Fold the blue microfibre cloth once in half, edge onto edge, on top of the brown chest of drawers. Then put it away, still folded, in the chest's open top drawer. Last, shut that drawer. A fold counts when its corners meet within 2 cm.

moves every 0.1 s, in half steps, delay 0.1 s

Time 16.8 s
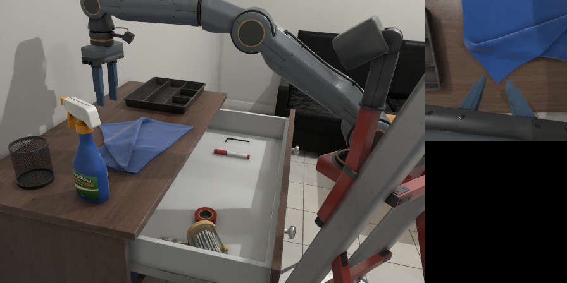C527 R424601497500600500461500408048e527537479

R484568499500492500500
R490552498501496502495
R496534500
R500514500
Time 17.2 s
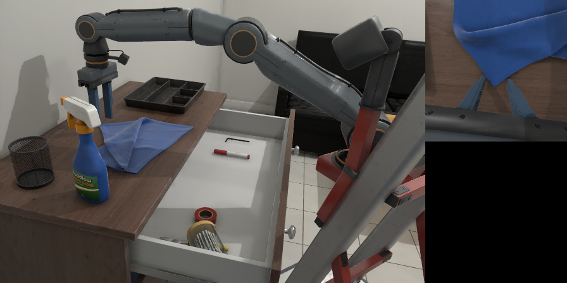C527 R420616496500600501467501405051e524542479

hold
hold
hold
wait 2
R501502502
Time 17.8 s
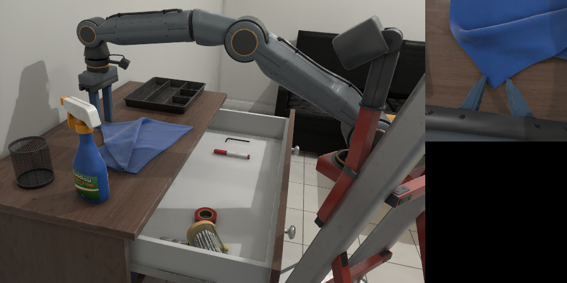C527 R420618496500600501467501405046e524542479

R501508502
R500510500
R500510500
R500510500
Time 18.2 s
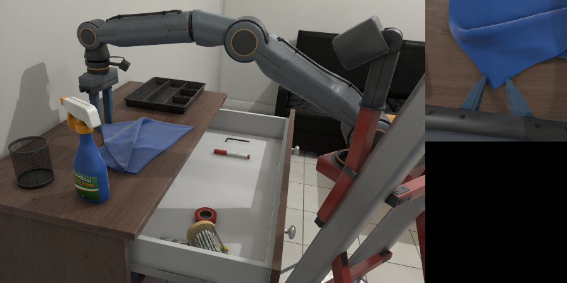C527 R420619496500600501467501405046e524542479

R500512500
R500500500
hold
hold
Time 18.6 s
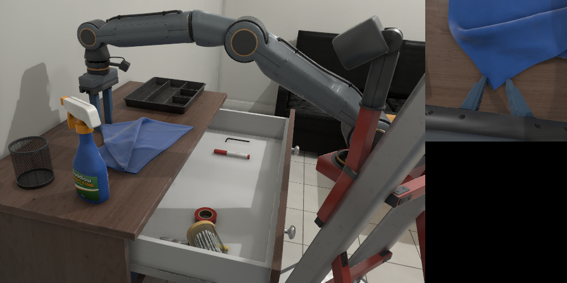C527 R420619496500600501467501405046e524542479

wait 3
R500502500
R500504500500500500490
R500504500500500500490
R500504500500500500490
R500502500500500500490
R500502500500500500490
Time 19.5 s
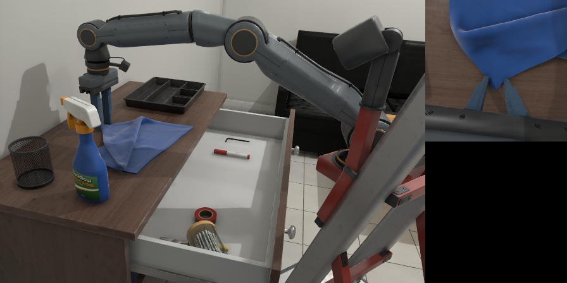C527 R420619496500600501467501405030e524542479

R500504500500500500490
R500504500500500500490
R500502500500500500490
R500502500500500500492
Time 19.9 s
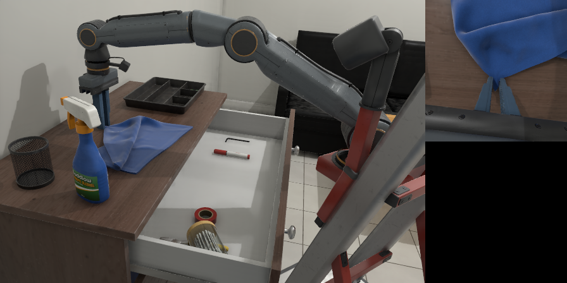C527 R420619496500600501467501405010e524542479

R500504500500500500495
hold
hold
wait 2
R500504500500500500490
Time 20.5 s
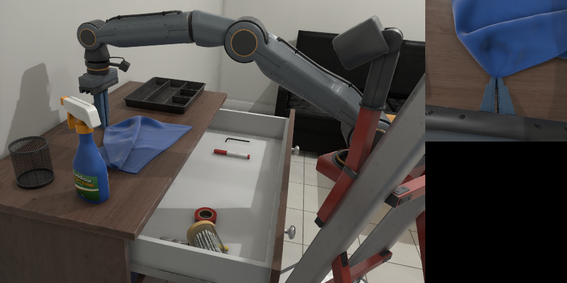C527 R420619496500600501467501405005e524542479

hold
hold
R500502500
hold
hold
R500502500
R500500500
hold
R500500500
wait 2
R505490502498498501500
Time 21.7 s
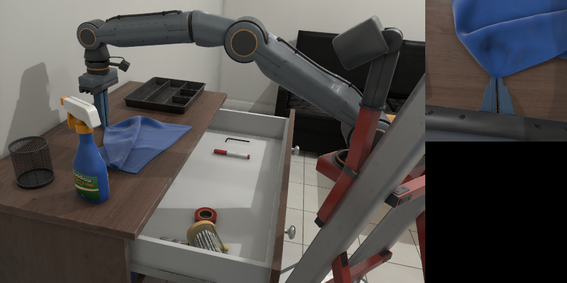C527 R420619496500600501467501405004e524542479

R513478500499496503500
R525458501501494506500
R534444501501492511500
R546442502499486516500
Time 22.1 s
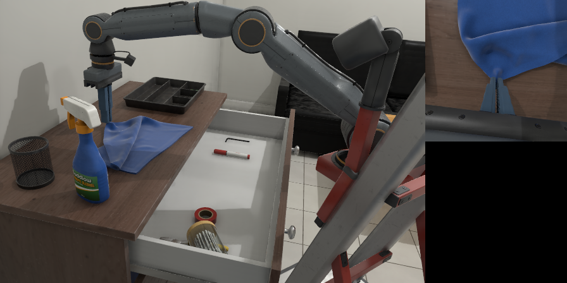C527 R424613497496600501471500404004e528536479

R556450501498482519500
R563458502500478522500
R569468504499476525500
R571476503500476527500
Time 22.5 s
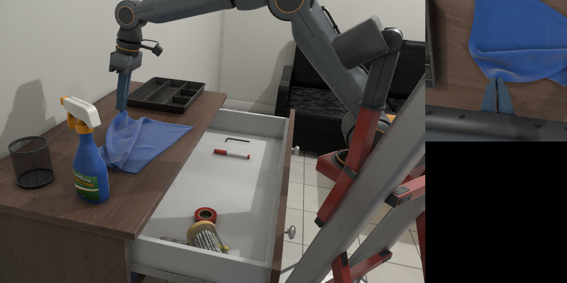C527 R436603497480598498485495401004e548515477

R572482502500476527500
R572488502500476527500
R572496502500474527500
R575506503500474527500
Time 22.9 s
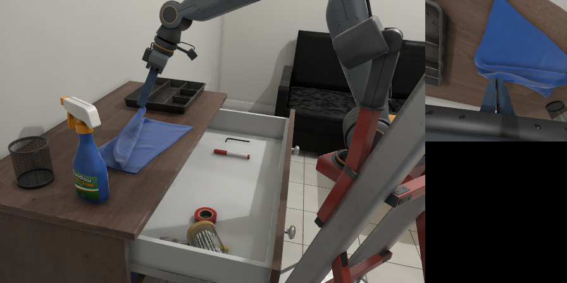C527 R452600498460592493504494400004e573500475

R577514502499474525500
R577520502499474525500
R575524503501476524500
R566528503502480521500
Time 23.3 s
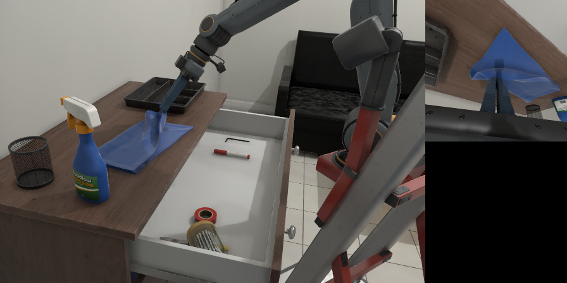C527 R469603499445582483524496403004e591495473

R554532500501484515500
R545534500500488509500
R540536500500492504500
R531532500502496504500
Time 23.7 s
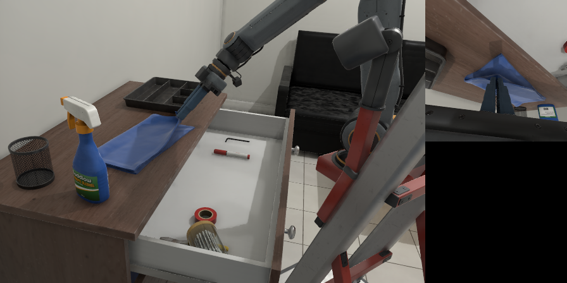C527 R481610499439576477534499406004e597493472

R521522501502498504522
R512510501
R503504501500498500500
hold
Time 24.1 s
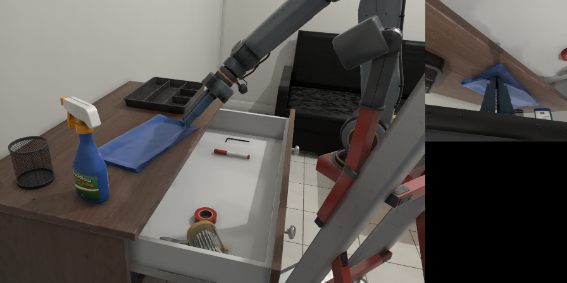C527 R485614499437574477535500406004e598493473

hold
hold
R502498499
R504488500499500498500
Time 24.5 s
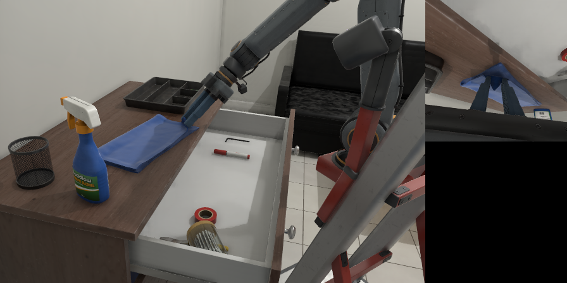C527 R485614499438574477535500406026e597493473

R508472503499502498500
R513446505500504496500
R515426504500508491503
R502438499499514485500
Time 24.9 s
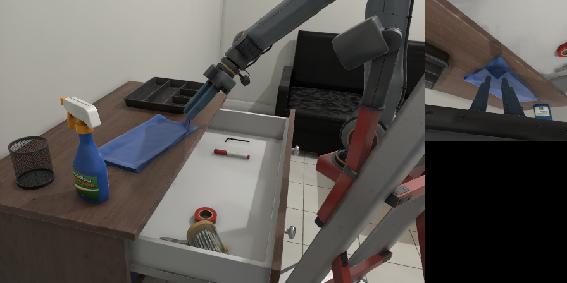C527 R487606500439576478533499406026e602493470

R483460493500522478506
R470472488498526474500
R463474484498528474503
R461478484498528474500
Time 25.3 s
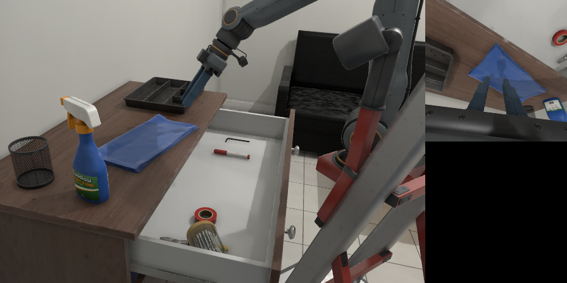C527 R483597498450585487516494402035e606492467

R460478482498526474500
R460480482498526474500
R462478481498526474505
R462478481498526474500
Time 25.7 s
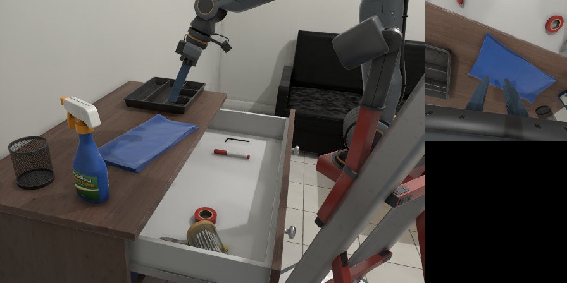C527 R474592494466594495495493400040e596493469

R462478481498528474503
R462478481498528474500
R464476480497526475500
R465478479498524477500
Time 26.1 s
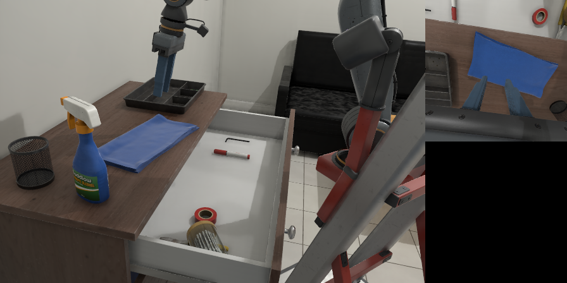C527 R466587490485599500474496404043e580497470

R469480482498522479503
R478486486498516483500
R486492494499510489500
R494496496
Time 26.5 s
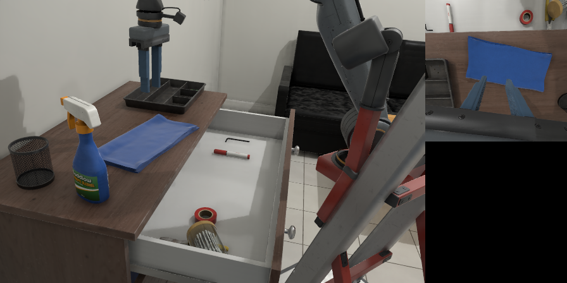C527 R460583486500600500459500409046e565504471

hold
hold
hold
R505510506
R511522514
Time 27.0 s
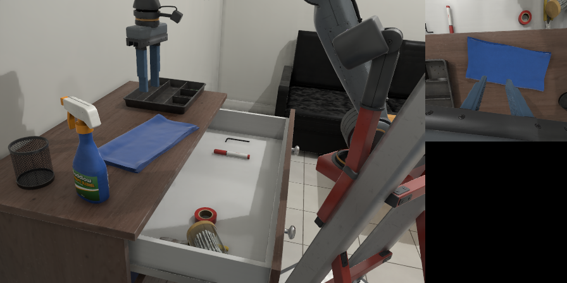C527 R459583486500600500459500409046e563505471

R522542527498502501500
R530560539
R536574547500504500500
R539578548
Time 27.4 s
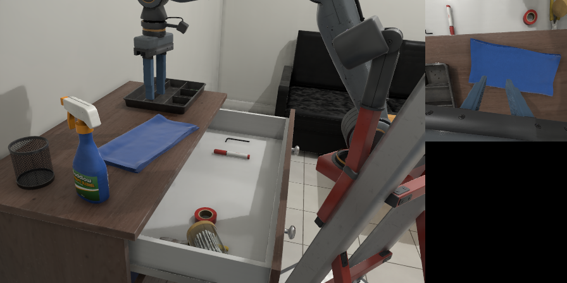C527 R464592492500600499458499409046e566503473

R537580544501502502500
R532578538501502502500
R519570522
R506558508
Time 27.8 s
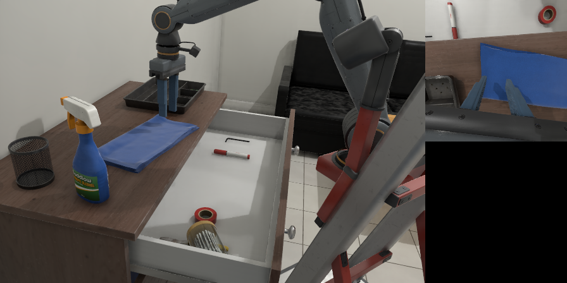C527 R472609501500600499456499410046e568503476

R500538500
R500522500
R500514500
R500512500
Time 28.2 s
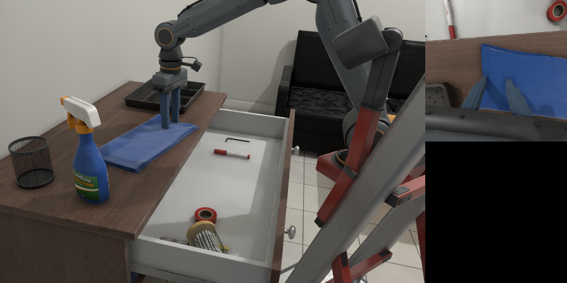C527 R472618502500600499456499410046e565504477

R500510500
R500508500500502500490
R500508500500500500490
R500508500500500500490
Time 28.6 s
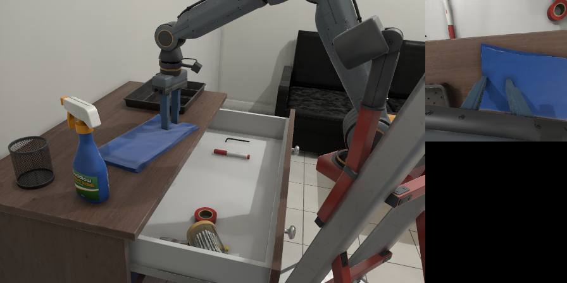C527 R472619502499600500455499411046e565504477

hold
hold
hold
hold
R502508499500500500490
